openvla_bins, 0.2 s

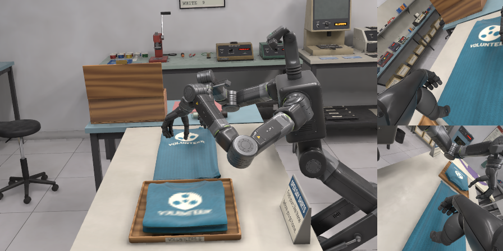R 103 -7 2178, 4 95 30, -1 30 -95, 56, tips 15 11 124, 21 82 125, 4 82 125, -13 83 122, -27 84 109. L -43 40 1949, 4 95 30, 82 14 -56, 57, tips 15 -11 124, 21 -83 125, 4 -83 125, -13 -83 121, -27 -84 109. Base. Camera 783, -4 -95 -30

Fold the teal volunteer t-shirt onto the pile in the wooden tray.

128 133 129 128 128 128 160 128 128 128 128 128 128 128 128 128 128 128 128 128 129 128 121 125 144 129 144 133 158 128 128 128 128 128 128 128 128 128 128 127 128 128 128 128 128 128 128
